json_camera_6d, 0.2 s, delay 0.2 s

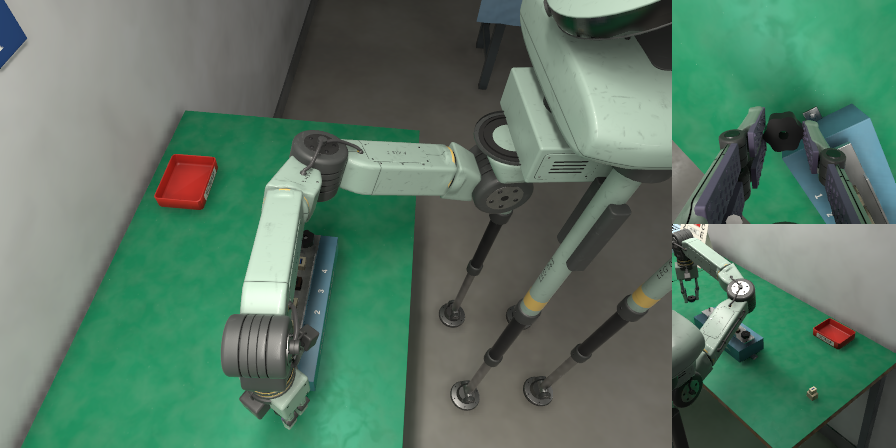R -80 275 717, 2 57 82, -79 -49 36, 33. Base. Camera 857, -2 -58 -81
{"arm": {"position": [-0.080, 0.275, 0.717], "rotation": [-0.607, 0.658, -0.446, -0.794, -0.489, 0.361], "gripper": 0.033}, "base": [0.000, 0.000, 0.000]}

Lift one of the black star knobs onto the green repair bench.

{"arm": {"position": [-0.077, 0.334, 0.771], "rotation": [-0.621, 0.645, -0.445, -0.784, -0.497, 0.373], "gripper": 0.000}, "base": [0.000, 0.000, 0.000]}
